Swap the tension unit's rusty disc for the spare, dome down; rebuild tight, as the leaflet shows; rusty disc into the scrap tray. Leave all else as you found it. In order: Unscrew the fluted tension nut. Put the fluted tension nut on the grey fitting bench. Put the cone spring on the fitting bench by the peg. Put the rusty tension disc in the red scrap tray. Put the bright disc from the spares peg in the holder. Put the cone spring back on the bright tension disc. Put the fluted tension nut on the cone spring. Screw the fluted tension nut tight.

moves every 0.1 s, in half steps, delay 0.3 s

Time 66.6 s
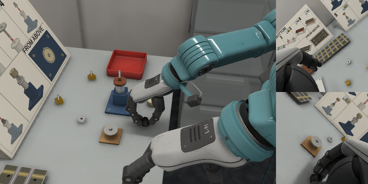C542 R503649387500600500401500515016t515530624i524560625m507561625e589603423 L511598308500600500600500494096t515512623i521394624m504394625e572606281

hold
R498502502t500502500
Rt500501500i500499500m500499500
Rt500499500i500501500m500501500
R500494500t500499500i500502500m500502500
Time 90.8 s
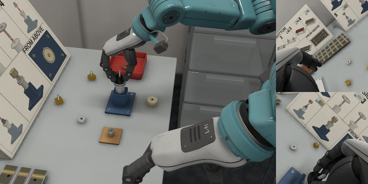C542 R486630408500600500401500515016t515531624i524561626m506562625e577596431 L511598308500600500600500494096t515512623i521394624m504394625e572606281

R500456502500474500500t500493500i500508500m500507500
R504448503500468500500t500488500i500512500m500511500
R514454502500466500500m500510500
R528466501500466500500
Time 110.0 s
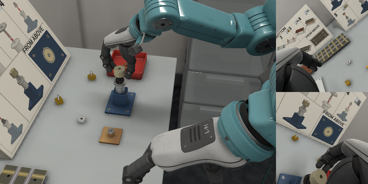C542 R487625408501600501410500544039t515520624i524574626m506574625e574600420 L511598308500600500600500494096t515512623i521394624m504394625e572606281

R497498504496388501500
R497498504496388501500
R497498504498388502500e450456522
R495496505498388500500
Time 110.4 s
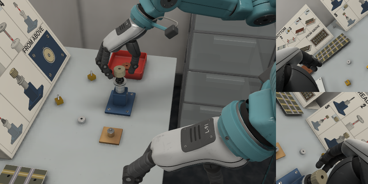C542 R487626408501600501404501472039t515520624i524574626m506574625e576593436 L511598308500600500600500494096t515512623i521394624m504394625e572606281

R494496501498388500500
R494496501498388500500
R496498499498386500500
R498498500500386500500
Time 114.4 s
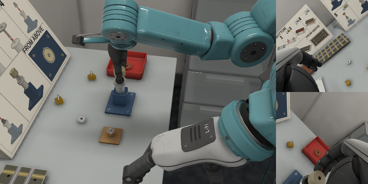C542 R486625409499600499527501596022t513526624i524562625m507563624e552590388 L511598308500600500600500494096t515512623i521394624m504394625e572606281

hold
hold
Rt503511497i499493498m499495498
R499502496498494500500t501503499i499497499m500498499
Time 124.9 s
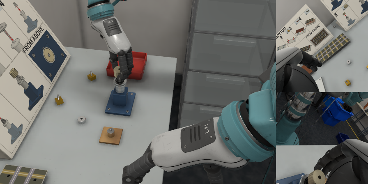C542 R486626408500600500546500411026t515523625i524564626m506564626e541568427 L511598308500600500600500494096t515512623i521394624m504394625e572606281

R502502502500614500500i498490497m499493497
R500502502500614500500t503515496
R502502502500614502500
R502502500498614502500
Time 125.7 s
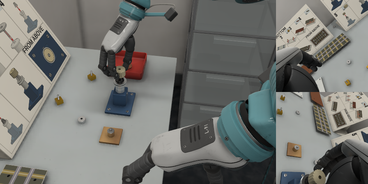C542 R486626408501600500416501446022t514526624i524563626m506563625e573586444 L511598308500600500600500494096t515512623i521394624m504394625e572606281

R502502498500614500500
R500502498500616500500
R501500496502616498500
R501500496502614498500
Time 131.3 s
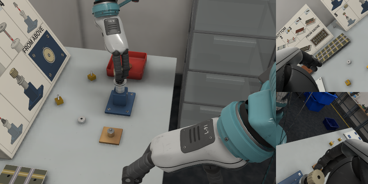C542 R486626408500600501503501400024t514525624i524564625m506563625e554577438 L511598308500600500600500494096t515512623i521394624m504394625e572606281

R502500498500614502500t504515496i498490497
R502500498500612502500
R503500496500612502500e535550463
R503500496500614502500
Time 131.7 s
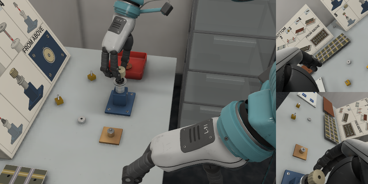C542 R486626408501600501436501423022t513526624i525563626m507563625e568582445 L511598308500600500600500494096t515512623i521394624m504394625e572606281

R503500496500614502500
R503500496500614500500
R503500496500614500500t506515497
R501500496502616500500
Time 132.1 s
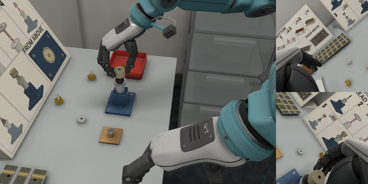C542 R486626409500600500400500495022t513526624i525563626m507564625e575591439 L511598308500600500600500494096t515512623i521394624m504394625e572606281

R501500494502614498500
R499500494502614498500e431486403
R497500493502614500500
R494498497502614502500e432460373
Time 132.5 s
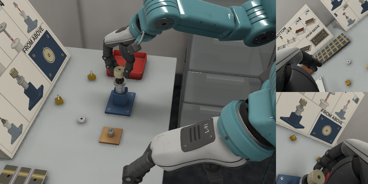C542 R487626409500600500438500578022t514526624i525563626m507563625e566599413 L511598308500600500600500494096t515512623i521394624m504394625e572606281

R496498497500614500500e429438358
R497500493500606498500t507517495m499495498e425418392
R497500491502564498500
R497500493502522498500
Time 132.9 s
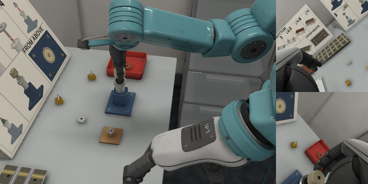C542 R487626409499600500506500600023t513525625i524562626m507563625e555594396 L511598308500600500600500494096t515512623i521394624m504394625e572606281

Rt506514496i497488496m500494498
hold
R498500500500500500500
hold
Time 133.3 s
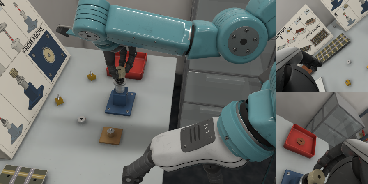C542 R487626408500600500554500584022t515527624i525564626m506563625e545583382 L511598308500600500600500494096t515512623i521394624m504394625e572606281

hold
hold
R496500497500496500500t503513497i499490497m500496499
R496502497500494500500t501506499i499496499m500498500
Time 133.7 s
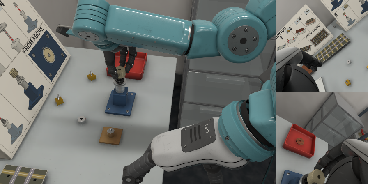C542 R487626408500600500554500584022t516526624i524564626m506562625e545583382 L511598308500600500600500494096t515512623i521394624m504394625e572606281

R496500497500486500500t500499500i500501500m500501500
R494500499500474500500t500499500e519520507
R494500501500440500500t500498500i500501500m500502500e542550538
R496500501500406500500t500498500i500502500m500502500e563568582
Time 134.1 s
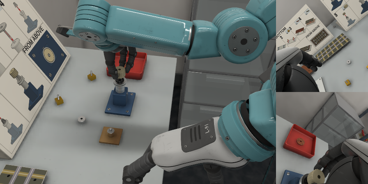C542 R487626408500600501553500585023t516526624i524564626m506563625e546584382 L511598308500600500600500494096t515512623i521394624m504394625e572606281

R500502498500388500500t500495500i500505500m500504500e573564608
R503502494498384498500t500493500i500508500m500508500
R503502494499384496500m501507500e569534593
R501500496500384498500t500499500
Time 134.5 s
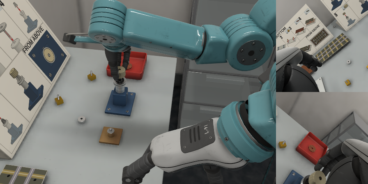C542 R486625409499600501515499599028t516523624i524566626m505566625e554593391 L511598308500600500600500494096t515512623i521394624m504394625e572606282

R500502498500384500500t500502500
R500500498498386500500
R500500500498386498500
R500500500498384500500e521458603
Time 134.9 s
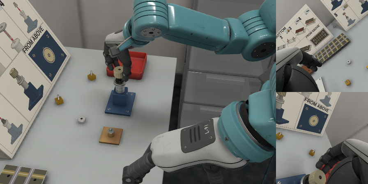C542 R486626408500600501428499570041t515518624i524574626m506573625e571601416 L511598308500600500600500494096t515512623i521394624m504394625e572606281

R500500500498386500500
R500498500498386500500
R500500502498386500500
R497500504498386500500e450454520
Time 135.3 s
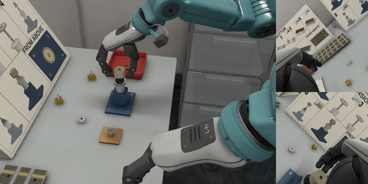C542 R487626408501600501400501493039t516520624i524574626m506574625e576593437 L511598308500600500600500494096t515512623i521394624m504394625e572606281

R497498504498386500500
R498498500498386500500
R500498498498386500500
R500498498498386500500
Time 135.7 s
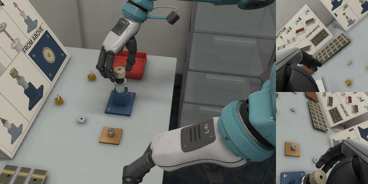C542 R486626408501600501438501422039t516520624i524574626m506574625e566583442 L511598308500600500600500494096t515512623i521394624m504394625e572606281

R500498498500388500500
R498498500500394498500
R500498500502432498500
hold
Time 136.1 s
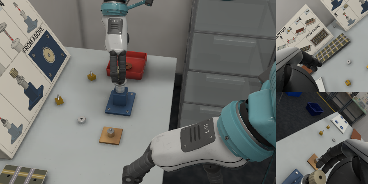C542 R486626408500600500506500400039t516520624i524574626m506574625e551576436 L511598308500600500600500494096t515512623i521394624m504394625e572606281

R502500502
hold
Rt500503500i500495499m500497500
Rt500505500i500493499m500495500
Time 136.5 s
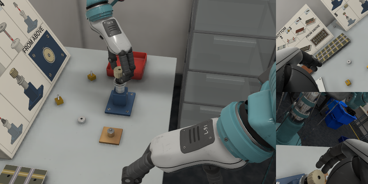C542 R486626408500600500554500416039t516520624i524574626m506574625e538566424 L511598308500600500600500494096t515512623i521394624m504394625e572606281

R500500500500504500500m500495500
Rt499504500i500496500m500495500
R500500500500506500500t499504500i500496500m500495500
R500500500500512500500t500499500i500496500m500495500
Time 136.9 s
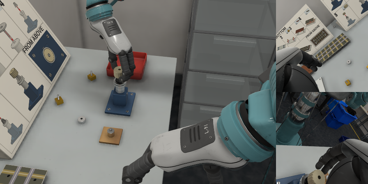C542 R486626408500600500553500415032t516523624i524569625m506570625e539566424 L511598308500600500600500494096t515512623i521394624m504394625e572606281

R500500500500520500500i500496500m500495500
R500500500500538500500i500501500m500495500
R500500500500558500500t501508499i499498500m500498499
R502500502500570500500t502519496i499493498m499494497
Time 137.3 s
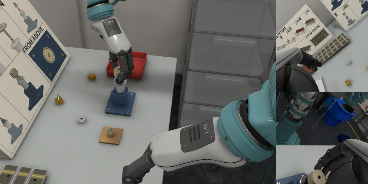C542 R486626408500600501549500413026t515524625i524565625m506565625e540567426 L511598308500600500600500494096t515512623i521394624m504394625e572606281

R502500502498572500500t503529491i498487496m499489494
R502500502498570502500t504530489i498486495m499486493
R502500500500570502500t504530489i498485495m500485493
R502500498500572500500
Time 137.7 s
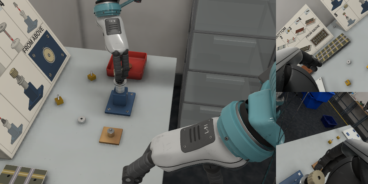C542 R486626408500600501513501401024t514525624i524564625m506563625e549574434 L511598308500600500600500494096t515512623i521394624m504394625e572606281

R500500498498572500500
R502500498498570500500
R502500498500570500500
R502502498500570500500
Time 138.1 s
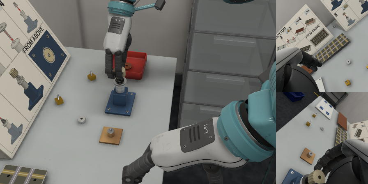C542 R486626408500600501456501410021t514527624i525563625m507563625e565583442 L511598308500600500600500494096t515512623i521394624m504394625e572606281

R502502498500570502500
R502502498500570500500
R502502498500572500500
R502500498500572500500t506529489m498484493
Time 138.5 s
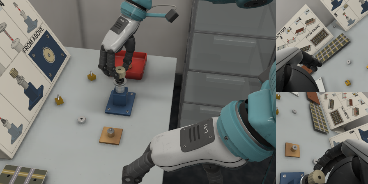C542 R486626408500600500421501439021t513527624i525563625m507563625e572586443 L511598308500600500600500494096t515512623i521394624m504394625e572606281

R502500498500572500500
R502500498500570500500
R500500498500570500500
R500500498502572500500
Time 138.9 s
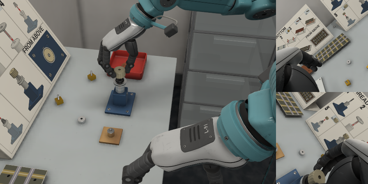C542 R486626409500600500400500493021t514528624i525563625m506563625e576594436 L511598308500600500600500494096t515512623i521394624m504394625e572606281

R500500498502572498500
R501500496500572498500i496484494
R501500496500572500500
R499500496502570500500
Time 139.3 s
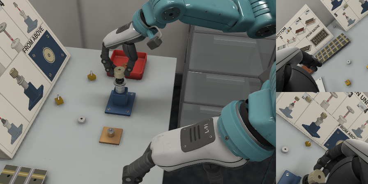C542 R487626408499600500407500537021t515528624i525563625m505563625e574598427 L511598308500600500600500494096t515512623i521394624m504394625e572606281

R499500496502570498500
R498500498500572498500
R501500496500568498500e454482448
R501500496502552498500
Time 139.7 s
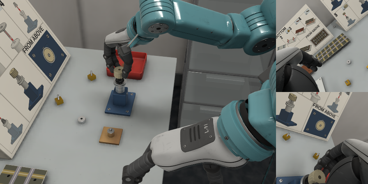C542 R486626408499600500438500579021t514528624i524564625m505563625e568600413 L511598308500600500600500494096t515512623i521394624m504394625e572606281

R501500496502536500500
R501500496500528500500t511529490
R501500496498524498500
R500500500500496500500
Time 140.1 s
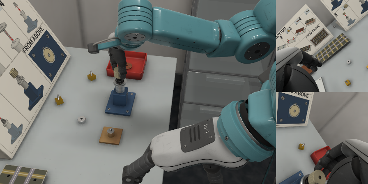C542 R486626408500600500479500598021t510528624i523563625m505563625e560597402 L511598308500600500600500494096t515512623i521394624m504394625e572606281

hold
Rt512529489
hold
hold
